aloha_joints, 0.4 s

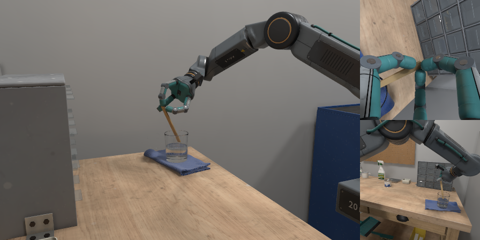R joints 65 53 64 34 98 -85, 525 -461 194, 78 44 -45, 62 -65 44, 10, tips 0 -16 132, 8 6 132, -12 7 133. Torso joints 521. Camera 805 414 339, -35 -91 -20, -93 36 -1
[1.130, 0.918, 1.115, 0.599, 1.711, -1.488, 0.07, 0.000, -0.016, 0.132, 0.008, 0.006, 0.132, -0.012, 0.007, 0.133, 0.521]

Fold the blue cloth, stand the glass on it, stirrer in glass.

[1.157, 0.980, 1.149, 0.640, 1.715, -1.596, 0.00, 0.000, -0.011, 0.129, 0.007, 0.005, 0.131, -0.008, 0.001, 0.129, 0.521]
